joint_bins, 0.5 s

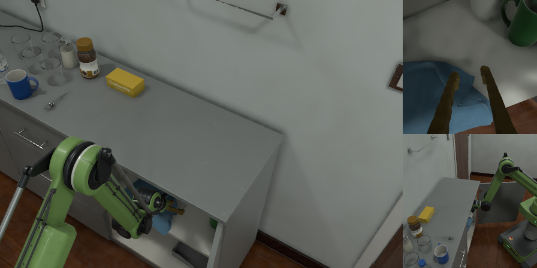R joints 38 54 162 -10 57 21, 634 -516 486, 33 -45 -83, -83 -56 -2, 45. Torso joints 25. Camera -288 -367 1893, 67 -18 -72, -22 -97 3

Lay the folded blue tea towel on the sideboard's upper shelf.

137 134 124 162 143 127 95 128
